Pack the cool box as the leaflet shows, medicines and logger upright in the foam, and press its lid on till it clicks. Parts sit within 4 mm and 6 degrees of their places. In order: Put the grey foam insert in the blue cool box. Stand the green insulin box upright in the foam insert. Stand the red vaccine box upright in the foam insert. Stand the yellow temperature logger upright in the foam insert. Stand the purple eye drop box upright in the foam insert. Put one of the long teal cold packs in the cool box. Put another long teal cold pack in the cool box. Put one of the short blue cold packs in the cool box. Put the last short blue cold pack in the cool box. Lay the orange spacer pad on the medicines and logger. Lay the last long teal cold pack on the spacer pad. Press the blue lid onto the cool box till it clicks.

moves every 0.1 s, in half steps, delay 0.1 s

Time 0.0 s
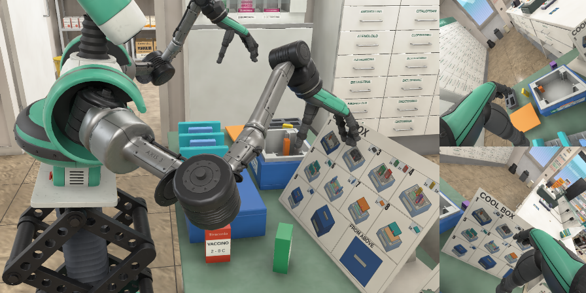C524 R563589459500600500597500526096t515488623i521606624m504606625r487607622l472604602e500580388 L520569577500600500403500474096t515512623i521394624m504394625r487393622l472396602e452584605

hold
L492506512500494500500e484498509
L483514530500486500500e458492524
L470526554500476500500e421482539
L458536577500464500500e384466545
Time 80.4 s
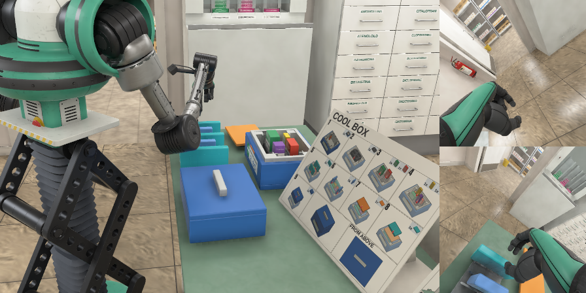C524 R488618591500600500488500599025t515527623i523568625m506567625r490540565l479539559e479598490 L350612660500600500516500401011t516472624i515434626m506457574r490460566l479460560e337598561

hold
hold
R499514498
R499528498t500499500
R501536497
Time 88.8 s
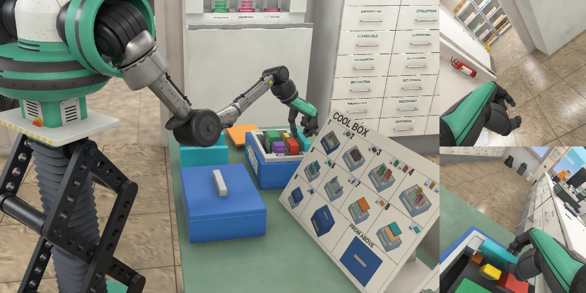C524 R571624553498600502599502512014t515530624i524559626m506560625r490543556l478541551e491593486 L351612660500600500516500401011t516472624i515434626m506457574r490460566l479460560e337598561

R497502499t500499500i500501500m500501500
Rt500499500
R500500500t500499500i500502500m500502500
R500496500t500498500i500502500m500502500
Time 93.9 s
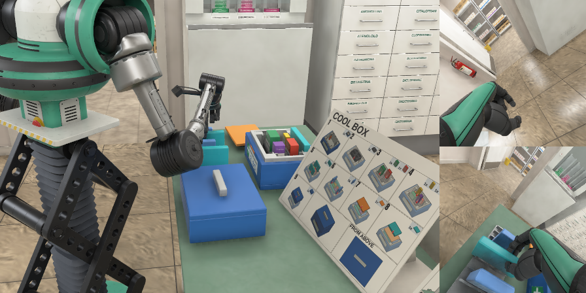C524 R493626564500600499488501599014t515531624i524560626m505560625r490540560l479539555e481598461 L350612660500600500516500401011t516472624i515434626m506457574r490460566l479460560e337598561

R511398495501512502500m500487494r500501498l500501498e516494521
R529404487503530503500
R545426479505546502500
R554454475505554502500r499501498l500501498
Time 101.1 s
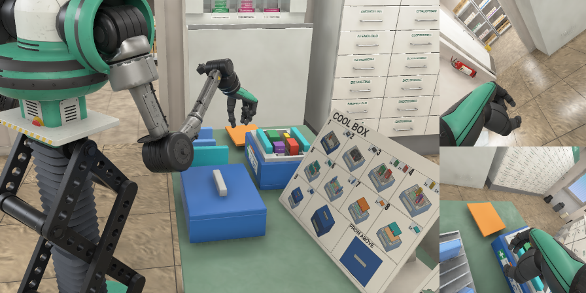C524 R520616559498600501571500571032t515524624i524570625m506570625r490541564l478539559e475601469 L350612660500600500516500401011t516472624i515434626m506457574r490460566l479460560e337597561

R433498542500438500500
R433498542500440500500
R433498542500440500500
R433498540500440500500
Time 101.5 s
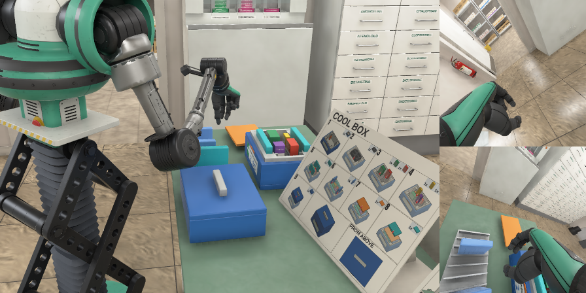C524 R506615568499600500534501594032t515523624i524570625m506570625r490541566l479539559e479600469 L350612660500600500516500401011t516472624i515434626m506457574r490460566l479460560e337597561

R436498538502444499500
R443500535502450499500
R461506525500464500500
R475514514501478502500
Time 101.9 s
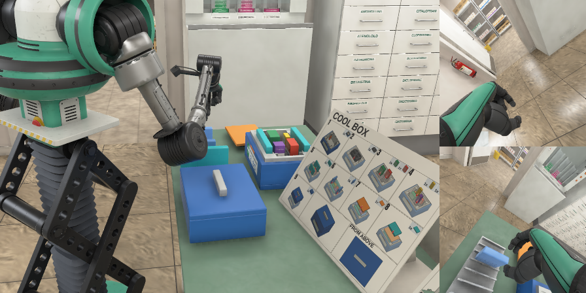C524 R493615576501600500496500600032t515523624i524570625m506570625r490541566l479539559e484598474 L350612660500600500516500401011t516472624i515434626m506457574r490460566l479460560e337597561

R489512505501488502500
R496506502
hold
hold
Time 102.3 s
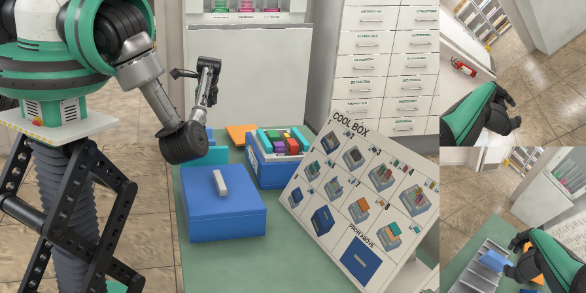C524 R491617577500600500488500599032t515523624i524570625m506570625r490541566l479539559e484598475 L350612660500600500516500401011t516472624i515434626m506457574r490460566l479460560e337597561

R500500500
hold
R500500500
hold
R500502500
R500514500
R498526501
R500534500
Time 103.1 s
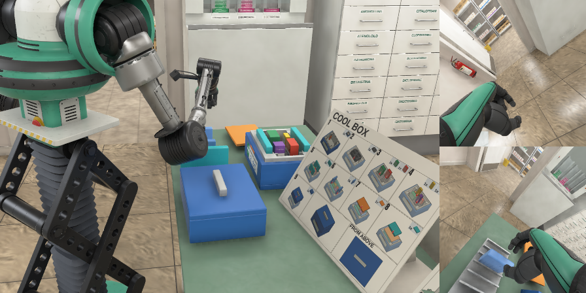C524 R491620577500600500488500599032t515523624i524570625m506570625r490541566l479539559e484598475 L350612660500600500516500401011t516472624i515434626m506457574r490460566l479460560e337597561

R500536500
R500534500
R500528500t500503500i500499500m500497500
R500518500t500505500i500496500m500495500
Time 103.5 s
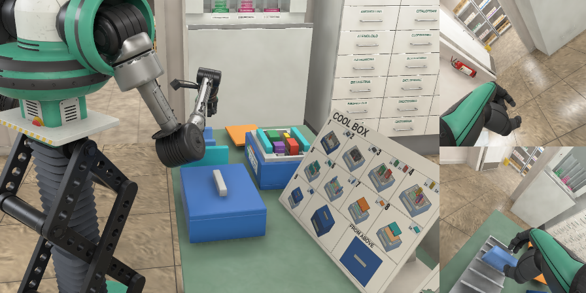C524 R491627577500600500488500599031t515524624i524570625m506570625r490541566l479539559e482599473 L350612660500600500516500401011t516472624i515434626m506457574r490460566l479460560e337597561

Rt500505500m500495500
Rt500505500i500496500m500495500
Rt500505500i500496500m500495500
R500500500t500504500i500496500m500495500
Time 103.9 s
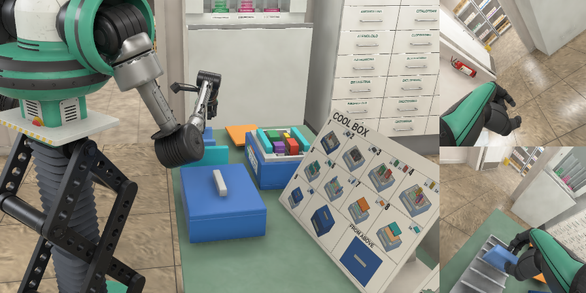C524 R491628577500600500488500599019t515530625i524565625m506563625r490541566l479539559e482599473 L350612660500600500516500401011t516472624i515434626m506457574r490460566l479460560e337597561

Rt500499500i500496501m500499500
Ri500496500
Ri500495500
Rt501509498i499497499m500496499
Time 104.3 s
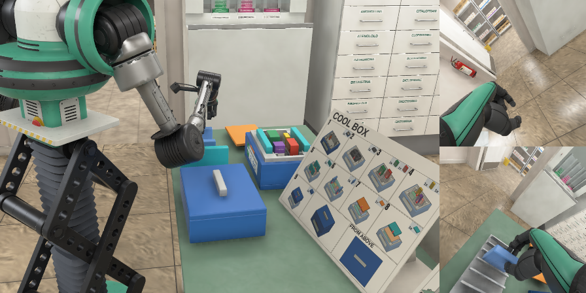C524 R491628577500600500488500599019t515528625i524561626m506562626r490541566l479539559e482599473 L350612660500600500516500401011t516472624i515434626m506457574r490460566l479460560e337597561

Rt502521494i499493498m499491497r500500498l500501498
Rt503530489i498488495m499487494r500500497l501500497
Rt503530488i498485494m499486493r500500497l501501497
R500488500t503530488m499485493r500500497l501501497
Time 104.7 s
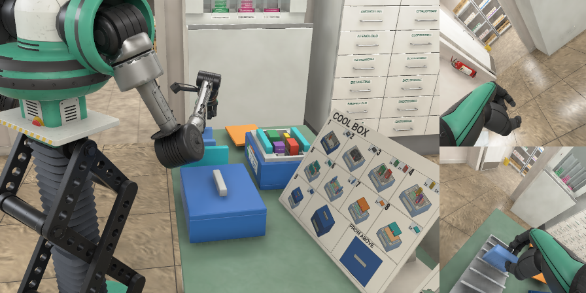C524 R491629577500600500488500599014t515532624i524561626m506561625r490541563l479539557e482599473 L350612660500600500516500401011t516472624i515434626m506457574r490460566l479460560e337597561

R500468500i497485494r500500497
R514444507499500498500m500485493r500500497l500500498
R538428516497500497500r500500497l500500498
R565432525496498495500e539476555
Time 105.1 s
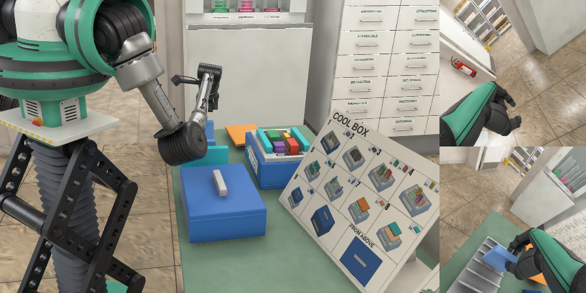C524 R493621578501600499488501599014t515531625i523561625m506561625r490541560l479540554e484598474 L350612660500600500516500401011t516472624i515434626m506457574r490460566l479460560e337597561

R586446533493498494500r500501497l500501498
R597456534493500494500
R603458527492500493500
R604458516492498493500t504530487r499501499l500501499
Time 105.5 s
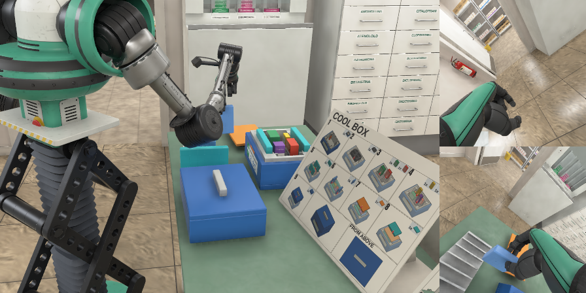C524 R514609585506600493488507599014t515531625i523560625m507561625r490541557l479541552e495589489 L351612660500600500516500401011t516472624i515434626m506457574r490460566l479460560e337598561

R603456503492498493500
R602458488494500492500
R599460472494500492500
R595466463494500492500
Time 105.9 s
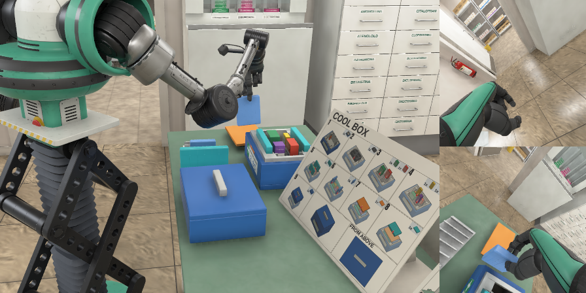C524 R533601584510599489487513598014t515532624i523561625m507561625r490542556l478542551e502581494 L350612660500600500516500401011t516472624i515434626m506457574r490460566l479460560e337598561

R590474461494498492500
R573494468495500494500
R542516481497500497500
R516526492
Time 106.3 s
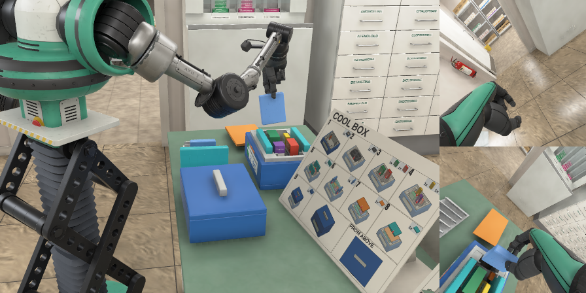C524 R551599576514598485487517598014t515532624i523561625m507561625r490542556l478542551e508574493 L351612660500600500516500401011t516472624i515434626m506457574r490460566l479460560e337598561

R504518498
hold
hold
hold
R500500500
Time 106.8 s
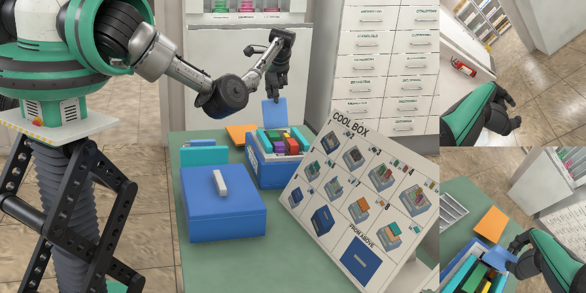C524 R552602576515598484487518598014t515532624i523561625m507561625r490542556l478542551e508574493 L350612660500600500516500401011t516472624i515434626m506457574r490460566l479460560e337598561

hold
hold
hold
R496498502499500498500
R493498503497502497500
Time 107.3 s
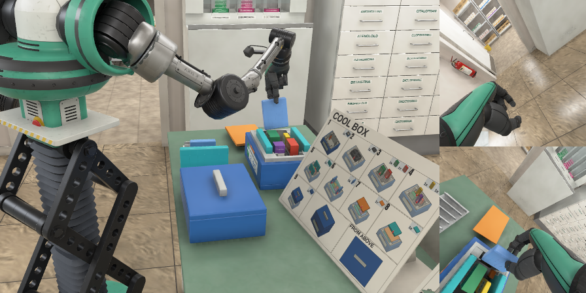C524 R552602576515598484487518598014t515532624i523561625m507561625r490542556l478542551e508574493 L350612660500600500516500401011t516472624i515434626m506457574r490460566l479460560e337598561

R495500503
R498504501
R500508500
R502510499
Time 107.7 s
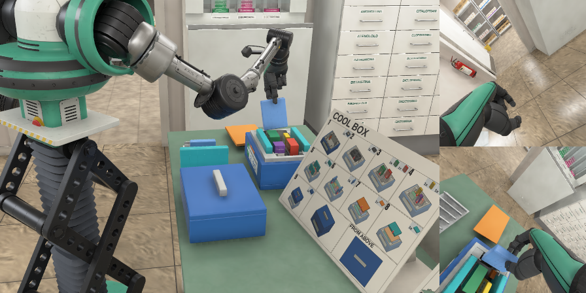C524 R551603576516597483488519597014t515532624i523561625m507561625r490542556l478542551e508575493 L350612660500600500516500401011t516472624i515434626m506457574r490460566l479460560e337598561

R501506502
R499502503
R498500501504500500500
R499502494507500501500
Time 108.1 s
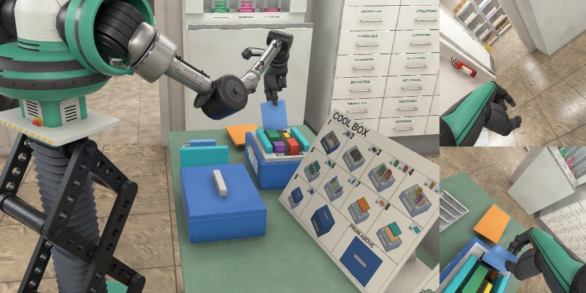C524 R551604577516597483488519598014t515532624i523561625m507561625r490542556l478542551e508575493 L351612660500600500516500401011t516472624i515434626m506457574r490460566l479460560e337598561

R497502488510500502500
R497502488510500502500
R508510490509500514500
R521516493506502523500
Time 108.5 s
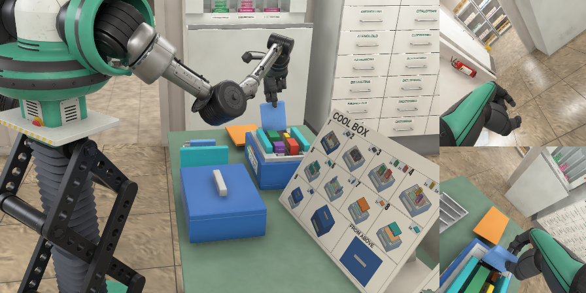C524 R551605575511599490488511599014t515532624i523561625m507561625r490542556l478542551e507577490 L350612660500600500516500401011t516472624i515434626m506457574r490460566l479460560e337598561

R520520491509500520500
R512520488511500510500
R507522486510500502500
R502522490507500501500
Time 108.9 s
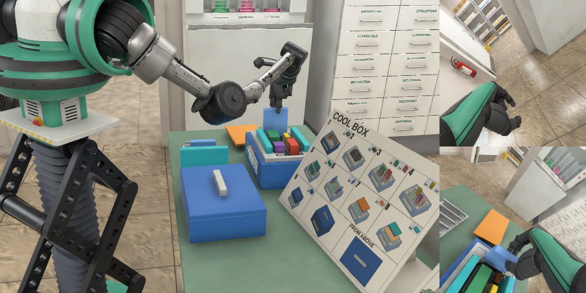C524 R554610573502600497487503599014t515532624i523561625m507561625r490542556l478542551e506578488 L351612660500600500516500401011t516472624i515434626m506457574r490460566l479460560e337598561

hold
R500506500
hold
hold
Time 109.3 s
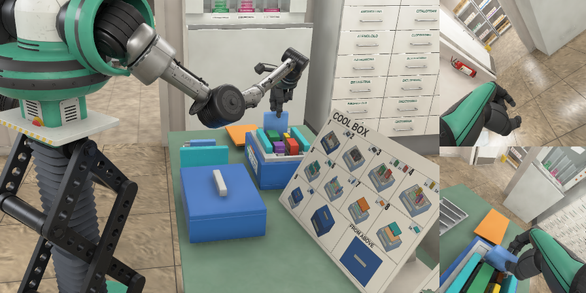C524 R554612573501600499487502599014t515532624i523561625m507561625r490542556l478542551e506579488 L350612660500600500516500401011t516472624i515434626m506457574r490460566l479460560e337598561

R497520499
R497542499
R500554500
R500548500
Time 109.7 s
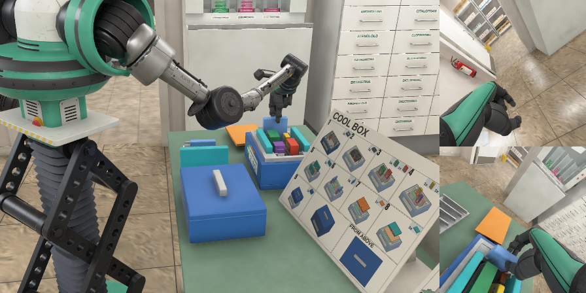C524 R554618573501600499487502599014t515532624i523561625m507561625r490542556l478542551e505580488 L350612660500600500516500401011t516472624i515434626m506457574r490460566l479460560e337598561

R500534500
R500518500t502523492i499489497m499488495r500501500
R500508500t501508498i500496499m500496498
Rt500499500i499500500m500501500r500499500
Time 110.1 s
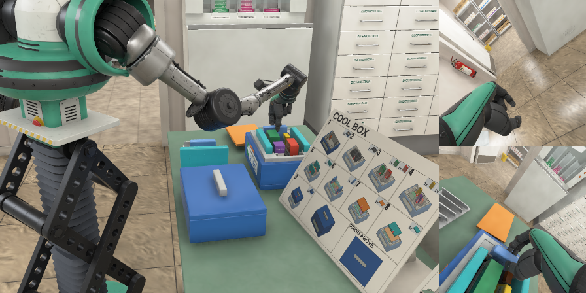C524 R554625573501600499487502599015t515532624i524561626m507561625r490543556l478542551e504581488 L351612660500600500516500401011t516472624i515434626m506457574r490460566l479460560e337598561

Rt500499500i499501500m500501500r500499500
Rt500499500i500502500m500502500
R500498500t500499500i500503500m500502500
R498492501t500496500i500505500m500505500r500500501l500499501
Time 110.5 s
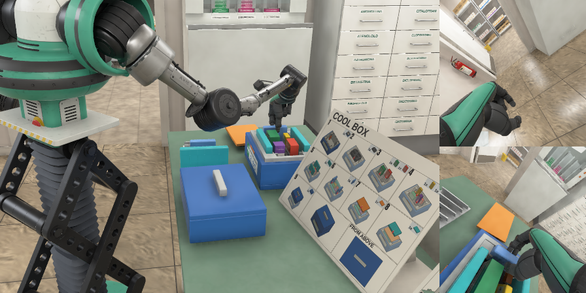C524 R554625573501600498487502599019t515529625i524563626m507563625r490542556l478542551e504581488 L350612660500600500516500401011t516472624i515434626m506457574r490460566l479460560e337598561

R496472500r500498503
R485456500500498500500t500498500r500499506l501498505
R451460503500492500500l501499503
R414474504500488500500t500499500i500501500m499501500r500500503l501498503
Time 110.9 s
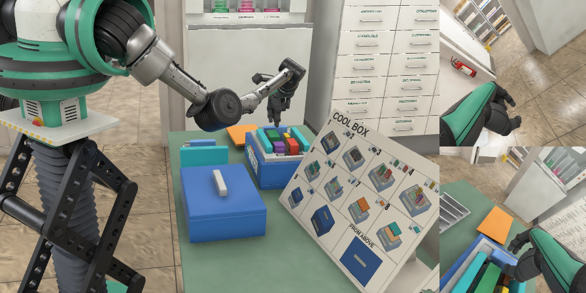C524 R551619573502600499486501599027t515526625i523567626m507568626r490540561l478540554e504581487 L350612660500600500516500401011t516472624i515434626m506457574r490460566l479460560e337598561

R391488506501486502500t500498500i500503500m499503500r500500502l501498503
R383496510501484502500r500500502
R382502511499482503500r500500502l500500502
R382504511499482503500r500500502e465530492
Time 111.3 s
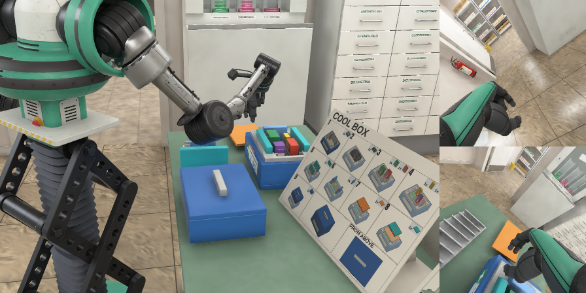C524 R529616575502600499475501597031t514524625i524570626m506570626r490540564l479538558e499587482 L350612660500600500516500401011t516472624i515434626m506457574r490460566l479460560e337598561

R384502512501484502500r500500502l500501501
R384500512501484502500
R385498509498484501500l500501501
R383502508498482501500
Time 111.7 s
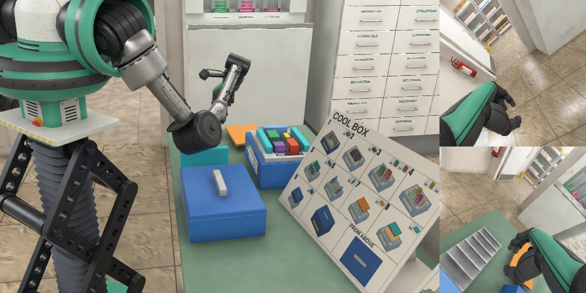C524 R504617577501600500464501593032t514524625i524570626m506571626r490540566l479539559e492593480 L350612660500600500516500401011t516472624i515434626m506457574r490460566l479460560e337598561

R383504508501482502500
R385502509501484502500
R384500507501484502500e464518512
R384498507501484502500
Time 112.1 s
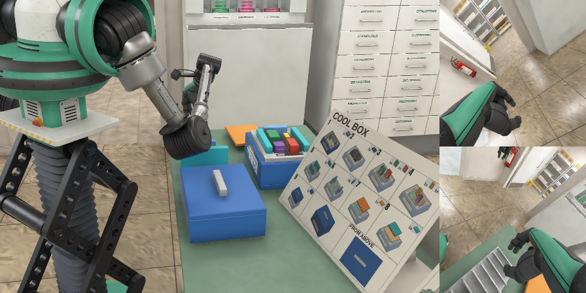C524 R480617579501600499453501588032t514524625i524570626m506571626r490540566l479539560e486597480 L350612660500600500516500401011t516472624i515434626m506457574r490460566l479460560e337598561

R384500507501484502500
R389500507500484500500
R410500506500488500500
R438500504500490500500
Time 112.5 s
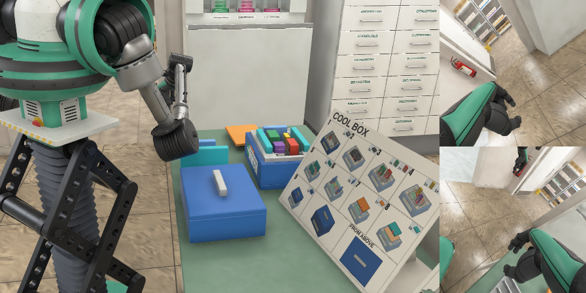C524 R456617580501600500443501582032t514524625i524570626m506571626r490540566l479539560e479600484 L350612660500600500516500401011t516472624i515434626m506457574r490460566l479460560e337598561

R468502502
hold
hold
hold
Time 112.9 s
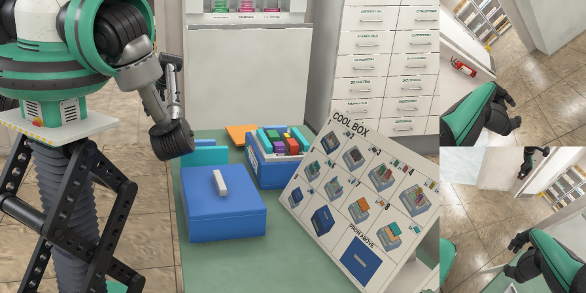C524 R450617581501600500440501580032t514524625i524570626m506571626r490540566l479539560e476600486 L350612660500600500516500401011t516472624i515434626m506457574r490460566l479460560e337598561

hold
hold
R502500499
hold
hold
R500500500
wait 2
B501500493
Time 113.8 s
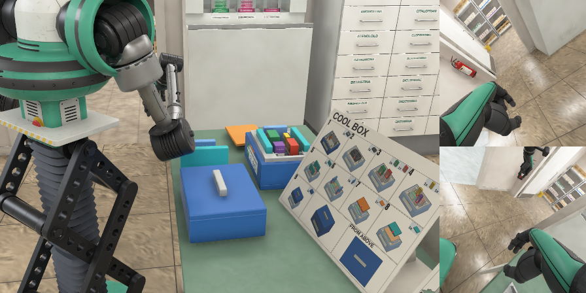C524 R450618581501600500441501580032t514524625i524570626m506571626r490540566l479539560e476600486 L350612660500600500516500401011t516472624i515434626m506457574r490460566l479460560e337598561

B502499480
B504498465
B505497451
B506496440
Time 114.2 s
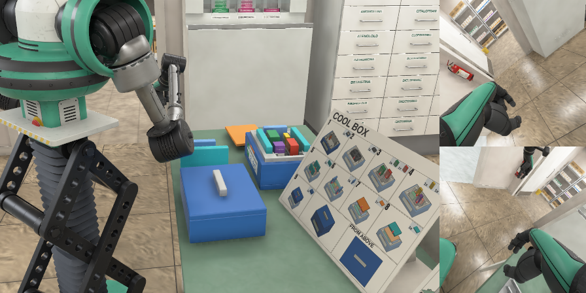C524 R456618578501600500446501584032t514524625i524570626m506571626r490540566l479539560e476600480 L363612664501600500509500400011t516472624i515434626m506457574r490460566l479460560e344598568

B507495432
B508495427
B508495425
B507495427
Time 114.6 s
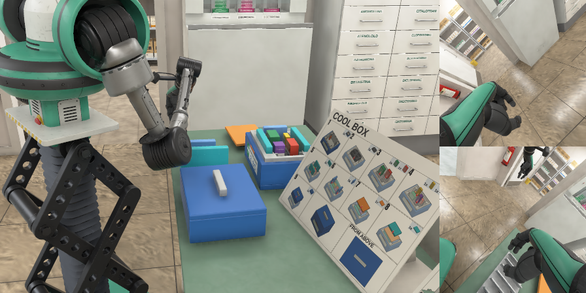C524 R472618569501600500462501592032t514524625i524570626m506571626r490540566l479539560e474600470 L395612670500600500492500400011t516472624i515434626m506457574r490460566l479460560e357598577

B507496431
B506496439
B505497450
B504498464
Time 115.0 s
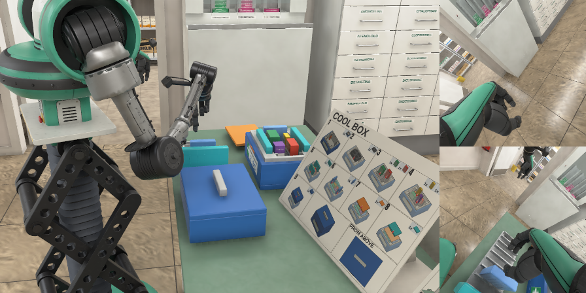C524 R487618555501600500481501598032t514524625i524570626m506571626r490540566l479539560e469600458 L431612670500600500472500404011t516472624i515434626m506457574r490460566l479460560e376598586

B503499478
hold
hold
hold
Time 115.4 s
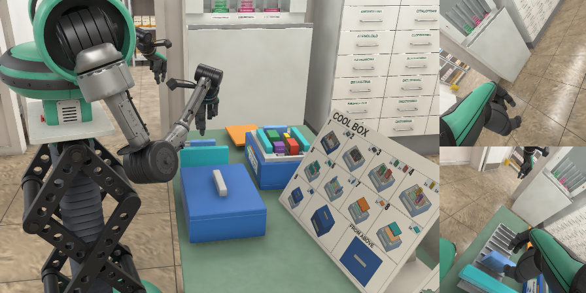C524 R492618549501600500488501599032t514524625i524570626m506571626r490540566l479539560e467600454 L445612668500600500465500406011t516472624i515434626m506457574r490460566l479460560e383598588

hold
hold
R500500500501500502500
hold
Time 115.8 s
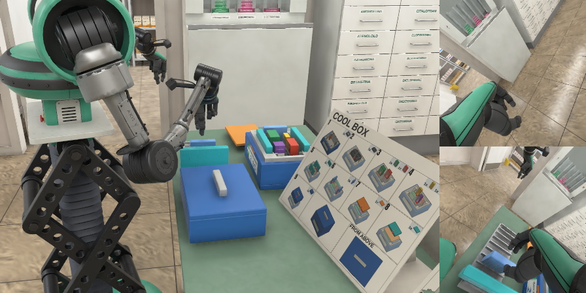C524 R491618549501600499488501599032t514524625i524570626m506571626r490540566l479539560e467600454 L445612668500600500465500406011t516472624i515434626m506457574r490460566l479460560e383598588

hold
R498512501
R499526503
R499536503
